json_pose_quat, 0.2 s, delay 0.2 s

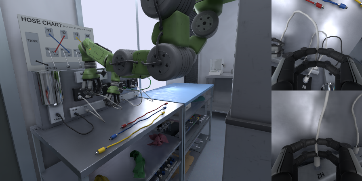R 624 -17 885, -2 33 -94, 2 94 33, 0, tips 18 -8 131, 18 8 131, -18 9 130, -18 -9 131. L 541 164 1013, 0 0 -100, -34 94 0, 1, tips 19 9 131, 18 -8 131, -18 -6 129, -18 6 128. Base. Camera -105 571 1163, 63 -75 -18, -77 -64 -5
{"right": {"position": [0.624, -0.017, 0.885], "rotation": [0.013, -0.010, -0.986, -0.168], "gripper": 0.000, "thumb": [0.018, -0.008, 0.131], "index": [0.018, 0.008, 0.131], "middle": [-0.018, 0.009, 0.130], "ring": [-0.018, -0.009, 0.131]}, "left": {"position": [0.541, 0.164, 1.013], "rotation": [0.002, -0.173, 0.985, -0.002], "gripper": 0.001, "thumb": [0.019, 0.009, 0.131], "index": [0.018, -0.008, 0.131], "middle": [-0.018, -0.006, 0.129], "ring": [-0.018, 0.006, 0.128]}, "base": [0.000, 0.000, 0.000]}

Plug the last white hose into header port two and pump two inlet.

{"right": {"position": [0.625, -0.020, 0.888], "rotation": [-0.001, -0.012, -0.986, -0.167], "thumb": [0.018, 0.005, 0.122], "index": [0.018, -0.011, 0.118], "middle": [-0.018, -0.009, 0.119], "ring": [-0.018, 0.009, 0.119]}, "left": {"position": [0.544, 0.164, 1.012], "rotation": [0.000, -0.173, 0.985, -0.001], "gripper": 0.000, "thumb": [0.018, 0.003, 0.127], "index": [0.018, 0.002, 0.125], "middle": [-0.018, -0.001, 0.125], "ring": [-0.018, 0.001, 0.125]}, "base": [0.001, 0.000, 0.000]}
